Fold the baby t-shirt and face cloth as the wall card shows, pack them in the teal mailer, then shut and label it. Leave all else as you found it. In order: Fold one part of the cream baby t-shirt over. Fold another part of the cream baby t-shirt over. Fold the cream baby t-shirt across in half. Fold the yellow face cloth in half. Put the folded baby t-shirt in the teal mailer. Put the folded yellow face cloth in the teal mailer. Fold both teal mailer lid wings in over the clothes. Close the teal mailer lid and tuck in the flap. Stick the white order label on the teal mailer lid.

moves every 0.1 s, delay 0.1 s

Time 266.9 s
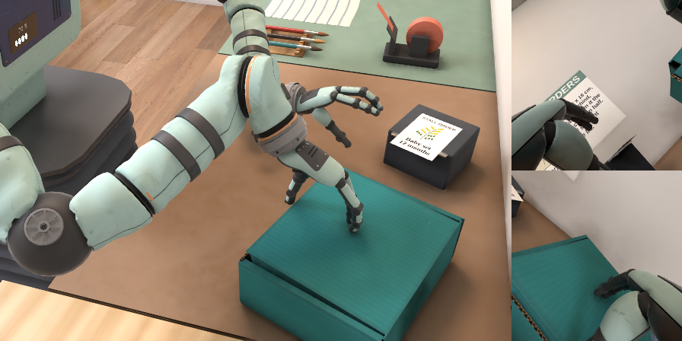C539 R522635394504600501588497452081t513491604i518581606m503590605e444612359 L543640451580546462459589520078t513506605i518416605m503415605e484611539

Ri500503501
Rt500499500i500505500
Ri500508498
Ri500507497
Rm500499499
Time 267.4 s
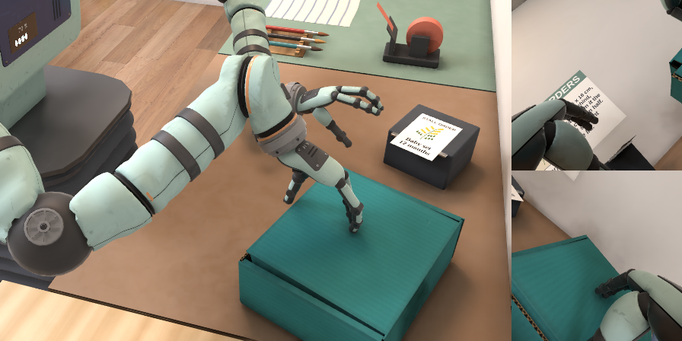C539 R522635394504600501588497452081t513489603i518586605m503590605e444612359 L543639451580546462459589520078t513506605i518416605m503415605e484611539

Ri500503499
R499501500
R499502500m500499500
R498502500i500501500
R498503500m500499501
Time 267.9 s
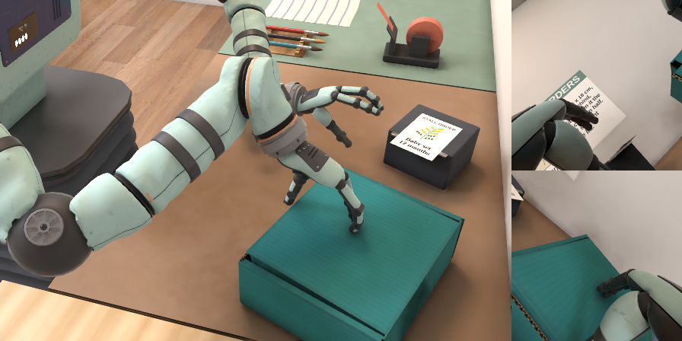C539 R522636394504600501588497452081t513489603i518589604m503590604e444612359 L543639451580546462459589520078t513506605i518416605m503415605e484611539

R499503500
Rm500499502
hold
Rm500499501
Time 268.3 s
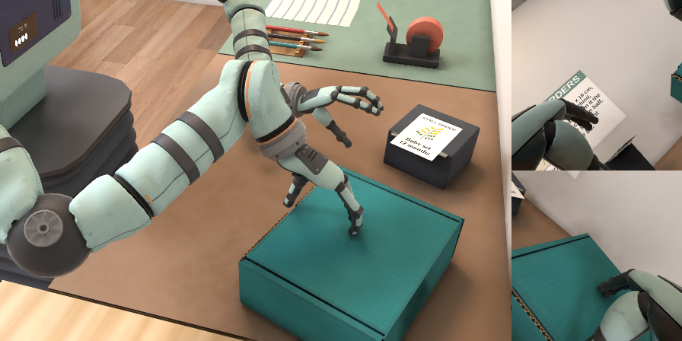C539 R522637394504600501588497452081t513489603i518589604m503590605e444613359 L543639451580546462459589520078t513506605i518416605m503415605e484611539

hold
hold
R499496499
R498491497
R497486496
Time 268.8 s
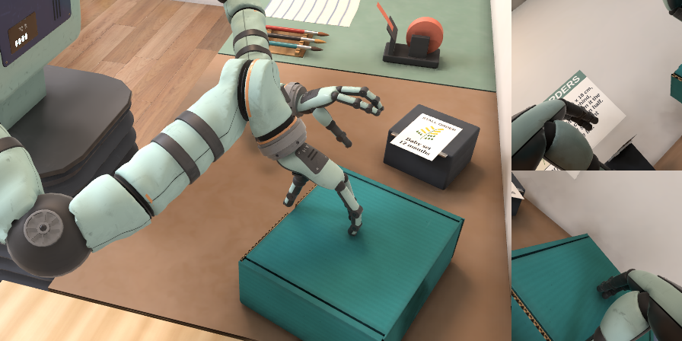C539 R522636394504600501588497452081t513489603i518589604m503589606e444613359 L543640451580546462459589520078t513506605i518416605m503415605e484611539

R497484496m500501499
R498486496
R498489497
R498493498
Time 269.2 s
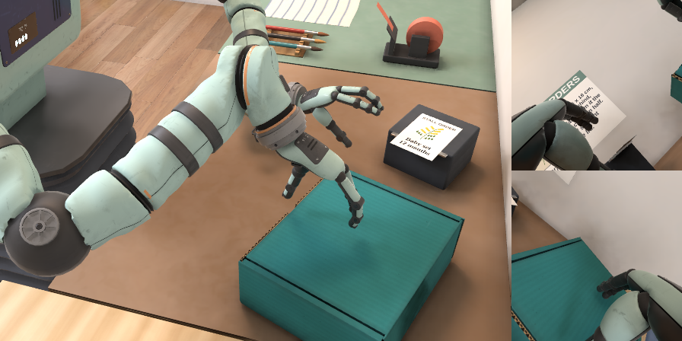C539 R522631392504600501588497452081t513489603i518589604m503590605e444611358 L543639451580546462459589520078t513506605i518416605m503415605e484611539

hold
hold
hold
R497499490501501498500
R495499479503502496500
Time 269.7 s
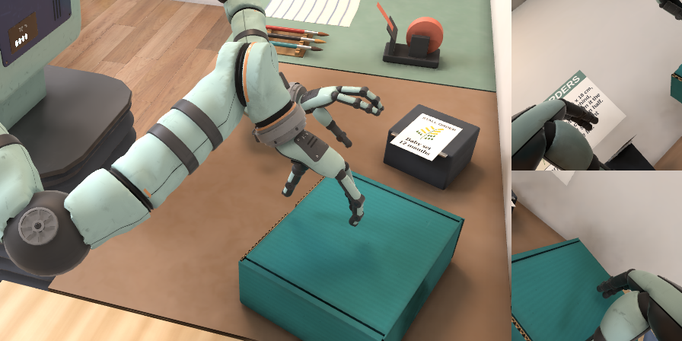C539 R522630392503600501588498452081t513489603i518589604m503590605e444610357 L543640451580546462459589520078t513506605i518416605m503415605e484611539

R493500471505503495500
R492500465506504494500e475500477
R492500461506504493500
R492501459506504493500
